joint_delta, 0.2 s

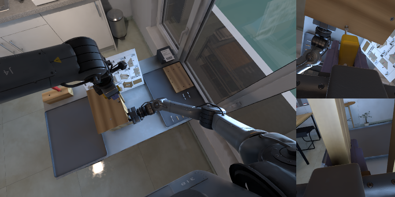R joints 25 18 -65 60 -33 43 9, 389 90 191, 2 100 -1, 100 -2 0, 20. L joints 117 10 -121 102 -59 21 -80, 458 37 435, 0 0 -100, 98 18 0, 26. Torso joints 658. Base. Camera 209 -21 964, 30 -13 -94, -40 -92 0

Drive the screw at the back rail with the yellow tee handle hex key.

R501498498496499505500480 L469514538492454478746474 B500500500
